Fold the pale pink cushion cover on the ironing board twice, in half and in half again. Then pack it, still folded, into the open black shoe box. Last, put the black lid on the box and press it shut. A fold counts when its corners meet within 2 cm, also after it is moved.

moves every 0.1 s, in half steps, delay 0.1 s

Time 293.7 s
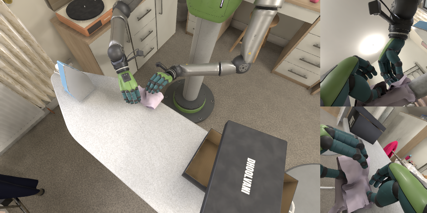C562 R471670357513595472538469413016t515531624i521562626m504562625r487562622l473565609e448637474 L487667364443525422514597520032t515476624i521430626m504430625r487429622l473427609e603664401

Rt499498501
hold
L504500495
L510498490
L517498489
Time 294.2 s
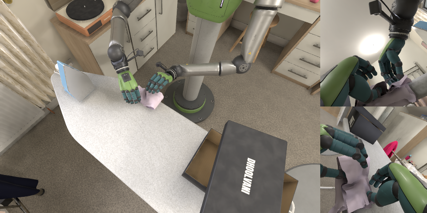C562 R471670357513595472538469413016t515532624i521562626m504562625r487562622l473565609e448637474 L488667364443525422514597520032t515476624i521430626m504430625r487429622l473427609e603664401

L518500488
L514500492
hold
L500502500
hold
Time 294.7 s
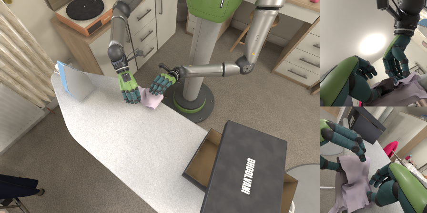C562 R471670357513595472538469413016t515532625i521562626m504562625r487562622l473565609e448637474 L491667362443525422514597520032t515476624i521430626m504430625r487429622l473427609e607663400

hold
R500476504t500497500 L498500501
R501454506501500502500 L496500502
R500458509501514502500t501500500 L496500502
R503480510500528500500t500502500 L496500502
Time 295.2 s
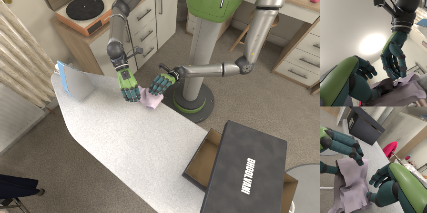C562 R471666358512595472538469413017t515530625i521562626m504562625r487562622l473565609e447635475 L491667362443525422514597520032t515476624i521430626m504430625r487429622l473427609e607664400

R504492512497534499500 L496500502
R504494512497536499500 L496500502
R505496513498536501500 L496500502
R506496515498538501500 L495500503
R505496513498538501500
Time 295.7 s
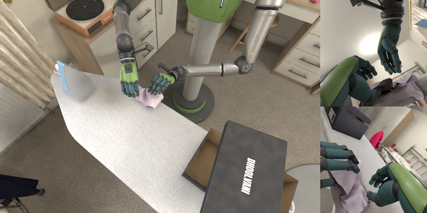C562 R472662360504595469513468406016t515531625i521562626m504562625r487562622l473565609e448639480 L490667363443525422514597520032t515476624i521430626m504430625r487429622l473427609e606664401

R505498513500538500500 L497498504
R504498512500536500500 L496500502
R504500512498536501500 L496500502
R504508512498532501500 L496500502
R505518513498528501500 L496500502
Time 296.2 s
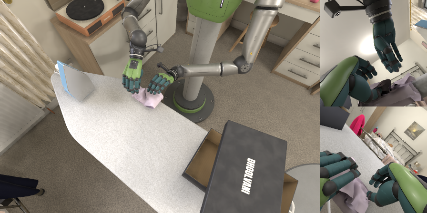C562 R473661364492594468478467408016t515531625i521562626m504562625r487562622l473565609e457649480 L489667363443525422514597520032t515476624i521430626m504430625r487429622l473427609e605664401

R502534508500516500500 L496500502
R502544504 L496500502
R501532502
R500512500
hold
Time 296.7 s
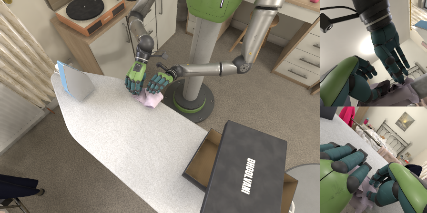C562 R473668366488594469466467412016t515531625i521562626m504562625r487562622l473565609e463654482 L488667364443525422514597520032t515476624i521430626m504430625r487429622l473427609e604664401

hold
hold
R500500500
R500502500
R500504500
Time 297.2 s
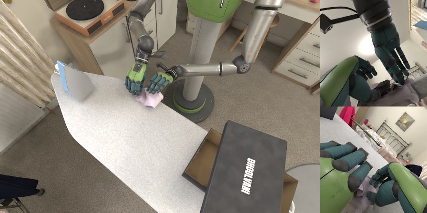C562 R473669366488594469466467412016t515531625i521562626m504562625r487562622l473565609e463654482 L488667364443525422514597520032t515476624i521430626m504430625r487429622l473427609e604664401

R500504500
R500504500
hold
R500504500
Rt501500500
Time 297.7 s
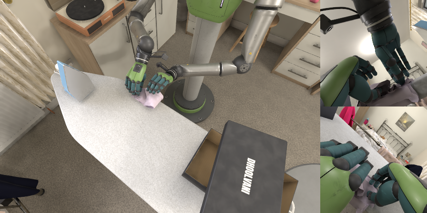C562 R473669366488594469466466412015t515532624i521562626m504562625r487562622l473565609e464654483 L488667364443525422514597520032t515476624i521430626m504430625r487429622l473427609e604664401

hold
hold
Rt501499500 L496500502i500502500m500501500r500501500l499501500
L492502502t500496500i500506500m500505500r500505500l499505500
L495504503r500505500l500505500
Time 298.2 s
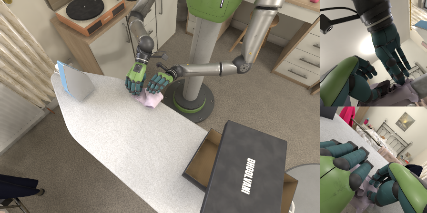C562 R473670366488594469466467412015t515532624i521562626m504562625r487562622l473565609e464654483 L488667364443525422514597520031t515476624i521430626m504430625r487429622l473427609e604664401

L498506501t500496500i500506500m500505500r500505500l500505500
L501506502t500496500i500506500m500505500r500505500l500505500
L501506502i500506500m500505500r500505500l500505500
Rt501498501 L501506502t500496500i500506500m500505500r500505500l500505500
L500506500t500496500i500506500m500505500r500505500l500505500
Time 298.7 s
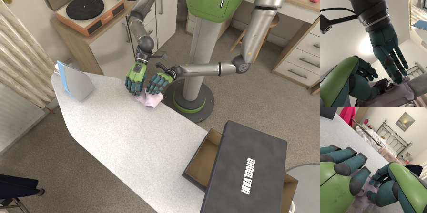C562 R473670366488594469466467412015t515532624i521562626m504562625r487562622l473565609e464654483 L487668364443525422514597520017t515471624i521440626m504438625r487437622l472436609e603664402

L501508502t500496500i500506500m500505500r500505500l500505500
L501508502t500496500i500507499m500505500r500505500l500505500
Lt500496500i500507499m500505500r500505500l500505500
L500502500t500496500i500506499m500505500r500506500l500505500
L500502500t500496500m500505500r500506500l500505500
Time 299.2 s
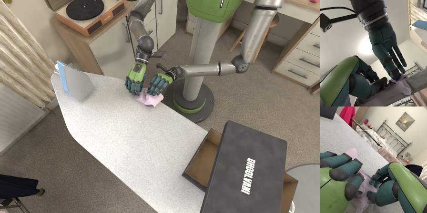C562 R473669366488594469466467412015t515532624i521562626m504562625r487562622l473565609e464654483 L488670365443525422514597520003t515465624i521449625m504446625r487445622l472443609e603664402

Lt500495500i500503499m500505500r500506500l500505500
Rt501498500 Lt500494500m500505500l500505500
Lt500493500
Lt500494498m500502499
Lt501488496i499508497m500503498
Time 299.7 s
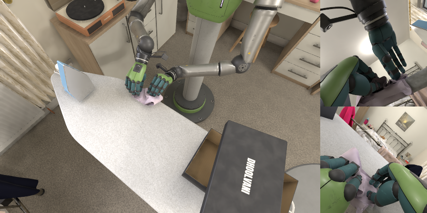C562 R473669366488594469466467412015t515532624i521562626m504562625r487562622l473565609e464654483 L488670365443525422514597520000t515463625i522450626m504452626r487452622l472450609e603664402

Lt501483494i498511496m501505498
Rt501498501 Lt502481494m501505498
Li498511496
Lt502481493
hold
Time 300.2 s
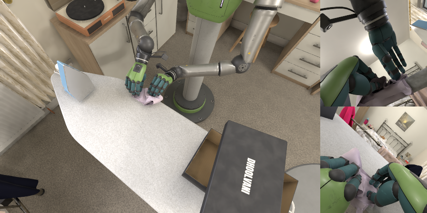C562 R473669366488594469466466412015t515532624i521562626m504562625r487562622l473565609e464654483 L488670365443525422514597520000t515462625i521450626m505453626r487453622l472451609e603664402

Lm500505497
Rt501497500
hold
L505500497
L510500493
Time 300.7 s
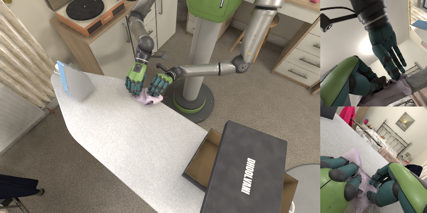C562 R473670366488594469466467412016t515531624i521562626m504562625r487562622l473565609e464654483 L488670365443525422514597520000t514462625i520450626m504453626r487453622l472451609e603664402

L515500490
L517500489
Rt500502500i500497499r500495500l500495500 L519502490
Rt501506499i500495499m500498500l500494500 L518500491
Rt501509498i500494498m500498499 L512500493
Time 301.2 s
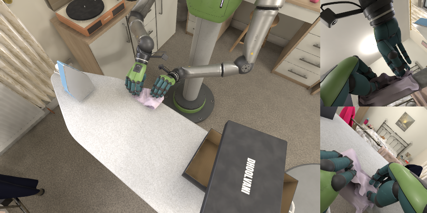C562 R473670366488594469466466412015t515532624i521562625m504562625r487561622l472564609e464654483 L492670362443525422514597520000t514462625i520450626m504453626r487453622l472451609e606664401

Ri500496499m500498499r500497500l500497500 L504500495
Rt500502500i500499500l500498500
Rt499498501i500501501m500500501
Rt499496501r500499500l500499500
Rm500499501r500498500l500499500
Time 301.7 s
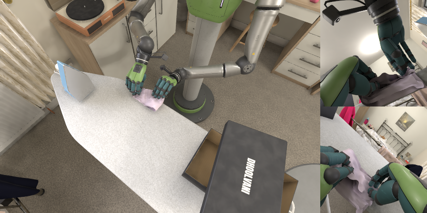C562 R473670366488594469466467412004t516539623i521556624m504560624r487556622l472558609e464654483 L493670361443525422514597520000t514462625i520450626m504453626r487453622l472451609e608664400

Rl500498500
Rt500498501
hold
hold
R500502500
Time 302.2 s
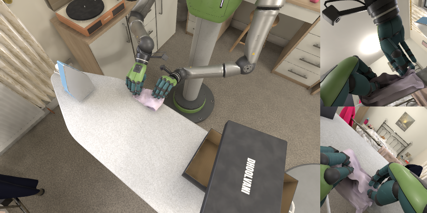C562 R473670366488594469466466412008t515536624i521557625m504560625r487554622l472556609e464654483 L493670361443525422514597520000t514462625i520450626m504453626r487453622l472451609e608664400

R500504500r500499500
R500506500
hold
R500506500
hold
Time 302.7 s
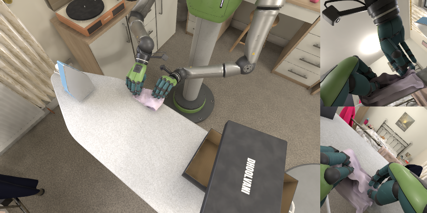C562 R473670366488594468466466412007t515536624i521557625m504559625r487553622l472556609e464655483 L493670361443525422514597520000t514462625i520450626m504453626r487453622l472451609e608664400

hold
L504500498
L508500493
L510500493
L508500493
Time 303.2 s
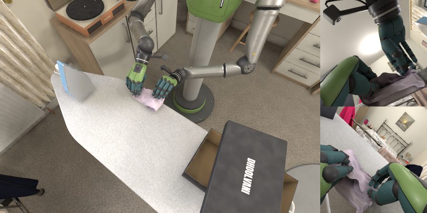C562 R473670366488594469466466412007t515537624i521557625m504559625r487553622l472556609e464655483 L494670361443525422514597520000t514462625i520450626m504453626r487453622l472451609e609664400

L504500495
hold
hold
hold
R497480499498502501500
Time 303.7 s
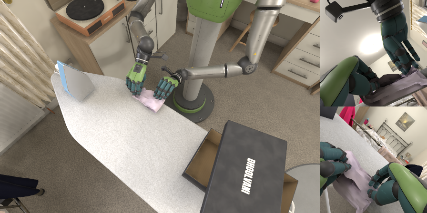C562 R473670366488594469466466412007t515537624i521557625m504559625r487553622l472556609e464655483 L495670360443525422514597520000t514462625i520450626m504453626r487453622l472451609e610663400

R494458497498500501500
R492460493500488500500
R489478492503474501500t500497500i500505500m500503500r500509500l500508500
R489490492503466501500
R489494492500464500500r500508500l500508500
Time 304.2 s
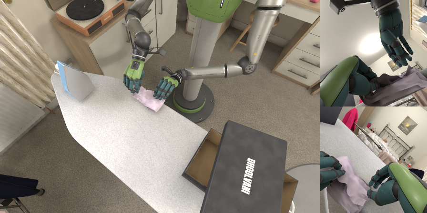C562 R472663365490594468474467409010t515534624i521558625m504560625r487555622l472557609e459651481 L495670360443525422514597520000t514462625i520450626m504453626r487453622l472451609e610663400

R488496491500466500500
R488496491502466499500
R487496489502464499500
R485494490502464499500
R485496490502466499500
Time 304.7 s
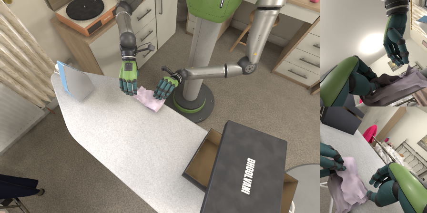C562 R469662363501595468505468405015t515532624i521562625m504562625r487563622l472565609e448639482 L495670360443525422514597520000t514462625i520450626m504453626r487453622l472451609e610663400

R487496489502464499500
R487496489502464499500
R488496491499468498500e489474479
R494496494499480498500
hold
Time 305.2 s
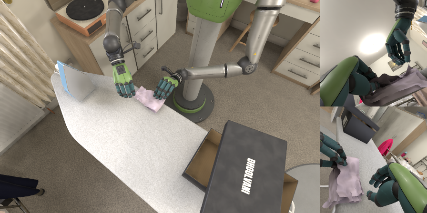C562 R466661360511595471535469412015t515532624i521562625m504562625r487563622l472565609e443630478 L495670360443525422514597520000t514462625i520450626m504453626r487453622l472451609e610663400

R503500501500498500500
hold
hold
L503496501502504508500
L506490503504510516500
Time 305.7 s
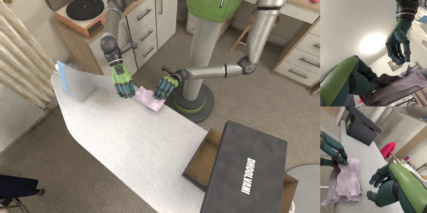C562 R466661360512595471538469413015t515532624i521562625m504562625r487563622l472565609e443630477 L495670360443525422514597520000t514462625i520450626m504453626r487453622l472451609e610663400

L506490506505516518500
L505492509503520514500
L505496509500522509500
L503500510500522504500
L503500505
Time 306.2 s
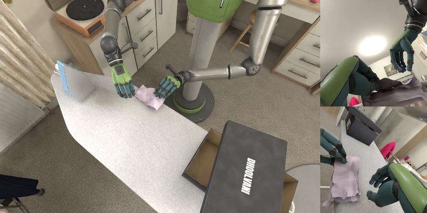C562 R466661360512595471538469413015t515532624i521562625m504562625r487563622l472565609e443630477 L496668362431520431505597522000t514462625i520450626m504453626r487453622l472451609e614661396

hold
hold
hold
R501492527486504494500t500494500i500505500m500505500r500505500l500505500 L500494500504500512500
R501484556474506489500t500489500i500511500m500510500r500509499l501510500 L500486500510500522500e485502501
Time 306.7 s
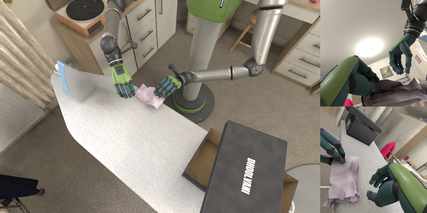C562 R466661360512595471538469413015t515532624i521562625m504562625r487563622l472565609e443630477 L496668363425519436506597522000t514462625i520450626m504453626r487453622l472451609e615661394

R500482572467508489500t500487500i500512500m500512500r501509499l501511500 L499482503512500526500
R503482569466508487500r500509500l500508500 L498484501513500525500
R506486565465508485500 L498492501509500516500
R506490558465508485500
R511498546463508486500r500501500
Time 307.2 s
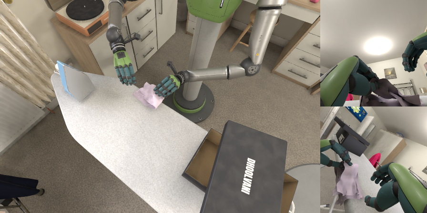C562 R467656375519581444527441424041t515519624i521575625m504575625r487575622l472577609e443632503 L496664363422510438487594531000t514462625i520450626m504453626r487453622l472451609e612661396

R513504536464506488500
R515514528464506488500
R517520523462506489500
R519526515463506490500
R520528507463506490500
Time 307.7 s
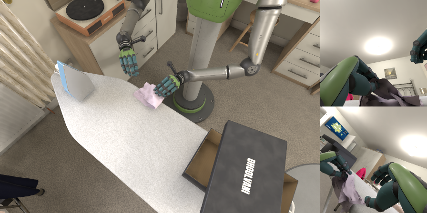C562 R471656384523555420515417447042t515518624i521575625m504575625r487576622l472577609e470657516 L495664363422510438487594531000t514462625i520450626m504453626r487453622l472451609e611661396

R520528503462506489500
R519526501465506489500
R519530492477502494500
R517532486487500498500
R509522488
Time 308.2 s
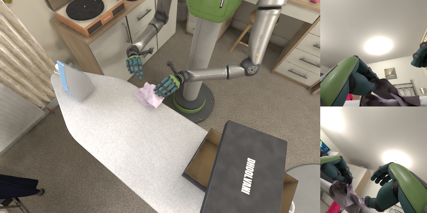C562 R476663384523526406506403475042t515518624i521575625m504575625r487576622l472577609e502671507 L496664363422510438487594531000t514462625i520450626m504453626r487453622l472451609e611661396

R504508495
hold
hold
R504504503t500497500i500503500m500503500r500503500l500504500
R507510505t500491500i500509500m500509500r500509500l500509500
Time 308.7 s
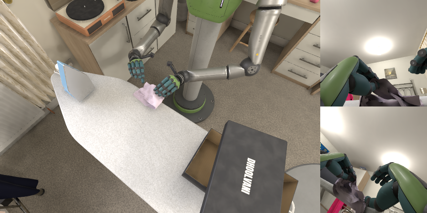C562 R477665383523524406505403477042t515518624i521575625m504575625r487576622l472577609e504671504 L496664363422510438487594531000t514462625i520450626m504453626r487453622l472451609e611661396

R510512506t500486501i500514501m500514500r500514500l501511500
R510512506t500487501i500513501m500513500r500513500l501509499
R511512503t500492500i500508500
R510512501l500504498e505500504
R511512499e504500503
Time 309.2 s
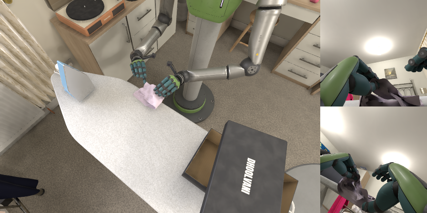C562 R480668384523524406505403477072t515503625i521591626m504591625r487591622l473591609e507672505 L496664363422510438487594531000t514462625i520450626m504453626r487453622l472451609e611661396

R509512495t500499500l499503499e505500497
R509510491e505502493
R506508490
R505506488
R505506488
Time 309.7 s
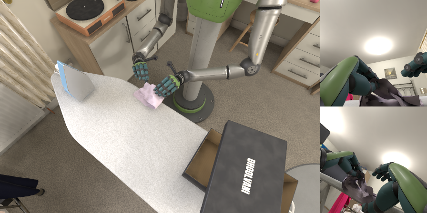C562 R482671383523524406505403477075t515502625i521592625m504591625r487592622l472594607e508672504 L495664363422510438487594531000t514462625i520450626m504453626r487453622l472451609e611661396

R508504482
R512502475
R512500471
R509498475
R507492483
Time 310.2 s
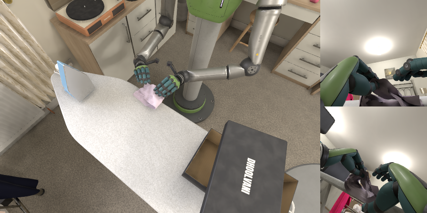C562 R484672377523524406505403477075t515502625i521592625m504591625r487592622l472594608e509672499 L496664363422510438487594531000t514462625i520450626m504453626r487453622l472451609e611661396

R503488489
R500490496
hold
hold
hold
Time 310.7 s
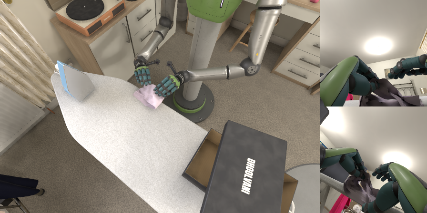C562 R485670375523524406506403477075t515502625i521592625m504591625r487592622l472594608e509672497 L496664363422510438487594531000t514462625i520450626m504453626r487453622l472451609e611661396

R499492498
R500484496
R498480496
R496480497
R494480501
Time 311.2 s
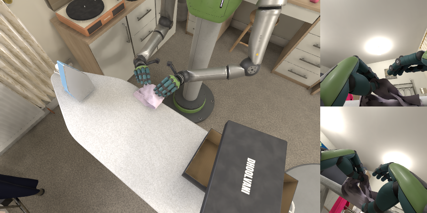C562 R485667374523524406505403477075t515502625i521592625m504591625r487592622l472594608e508672497 L496664363422510438487594531000t514462625i520450626m504453626r487453622l472451609e611661396

R493482504e487498509
R494484506e488498511
R494486506e491498509
R497490504
R498496501
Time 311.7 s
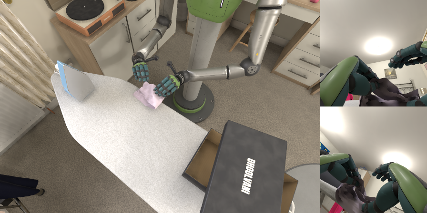C562 R483663375523524406505403477075t515502625i521592625m504591625r487592622l472594608e505672499 L496664363422510438487594531000t514462625i520450626m504453626r487453622l472451609e611661396

hold
hold
Rt500504500i500495500m500495500r500495500l500496501
R499502498
R499504498t500504500i500495500m500495500l500496501
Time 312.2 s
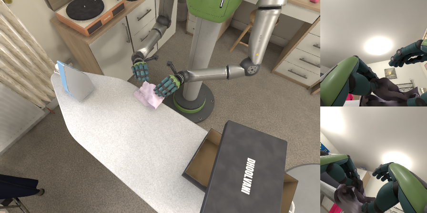C562 R483662375523524406505403477075t515502625i521591625m504591625r487592622l472594608e505672499 L496664363422510438487594531000t514462625i520450626m504453626r487453622l472451609e611661396

R500504500t500504500i500495500m500495500r500495500l500493501
R499504503t500504500i500495500m500495500r500495500l500493501
R499506503t500504500i500495500m500495500r500495500l500494500
R500506500t500504500i500495500m500495500r500495500l500496500
R500506500t500504500i500495500m500495500r500495500l500496500
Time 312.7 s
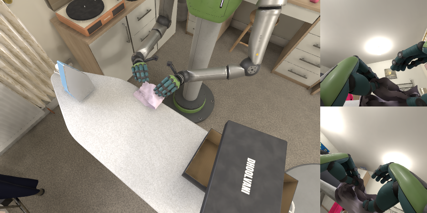C562 R483664375523524406505403477058t515509625i521582625m504582625r487583622l472583609e505672499 L496664363422510438487594531000t514462625i520450626m504453626r487453622l472451609e611661396

R499506503t500504500i500495500m500495500r500495500l500495500
R499506503t500504500i500495500m500495500r500495500
R501506502t500504500i500495500m500495500r500495500l500496500
R500506500t500504500i500495500m500495500r500495500l500495500
R500506500t500505500i500495500m500495500r500495500l500495500
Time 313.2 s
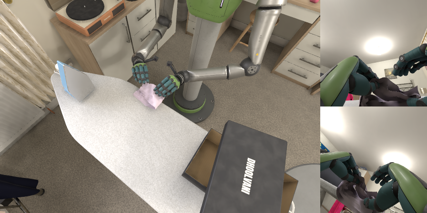C562 R483665375523524406506403477045t515514625i521574625m504574626r487575622l472577609e506672499 L496664363422510438487594531000t514462625i520450626m504453626r487453622l472451609e611661396

R501506502t500505500i500495500m500495500r500495500l500495500
R499506503t500505500i500495500m500495500r500495500l500495500
R499506503t500505500i500495500m500495500r500494500l501495500
R500506500t500505500i500495500m500494500r500494500l501495500
R501506502t500506500i500495500m500494500r500494500l500495500
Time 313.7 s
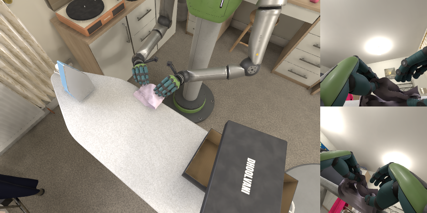C562 R483667376523524406505403477030t515521625i521567625m504567626r487567622l472568609e506672499 L495664363422510438487594531000t514462625i520450626m504453626r487453622l472451609e611661396

R499506503t500506500i500495500m500494500r500494500l500495500
R499508503t500506500i500495500m500494500r500494500l500495500
R498506501t500506500i500495500m500494500r500494500l500495500
R498506501t500506500i500495500m500494500r500494500l500495500
R498506501t500506500i500494500m500494500r500494500l500495500
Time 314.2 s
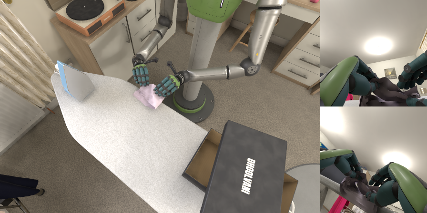C562 R483668376523524406505403477013t515530625i521559626m504557626r487558622l472561609e507672499 L496664363422510438487594531000t514462625i520450626m504453626r487453622l472451609e611661396

R501506502t500506500i500494500m500494500r500494500l500494500
R501506502t500506500i500494500m500494500r500494500l500494500
R501506502t500506499i500494499m500494499r500495499l500494500
R500504500t500506499i500494498l500495500
Rt500507499
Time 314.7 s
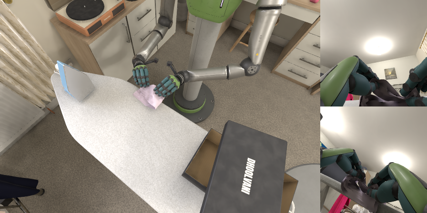C562 R483670377523524406505403477000t515538625i521552626m504548626r487549622l472552610e507672499 L496664363422510438487594531000t514462625i520450626m504453626r487453622l472451609e611661396

Rt500505499i500497499m500499499r500499500
Rt500510497i499493498m500497499
Rt501516494i499490496m501495497
Rt501517494i499489496
hold
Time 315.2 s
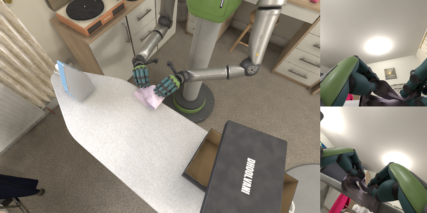C562 R483670377523524406505403477000t515538625i522551626m504548626r487547621l472549610e507672499 L496664363422510438487594531000t514462625i520450626m504453626r487453622l472451609e611661396

Ri498489496
Rt501518494
hold
hold
hold
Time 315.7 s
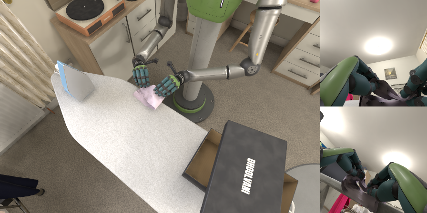C562 R483670377523524406505403477000t515539625i522551626m505548626r487547621l472549610e507672499 L496664363422510438487594531000t514462625i520450626m504453626r487453622l472451609e611661396

R499494498492500507500m500494497 L499504498493496495500
R500488496483500511500 L499508494485492490500
R497484495482496512500 L499510494482490487500
R494484497482492512500 L498510496482490487500
R487488493485490510500 L496510497483490484500
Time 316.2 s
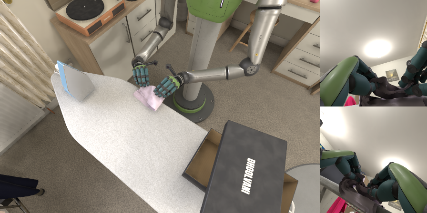C562 R482668376522517404512402486000t515539625i522551626m504548626r487547621l472549610e508672495 L496665362426509433491597522000t514462625i520450626m504453626r487453622l472451609e610661396

R484496488491488505500e460494472 L497510495484490483500
R485498485496486502500 L497508495487490484500
R483500486498486501500 L495506496490492485500
R485500485500486500500 L497504495492492489500
R489502488500490500500 L497504495495490491500
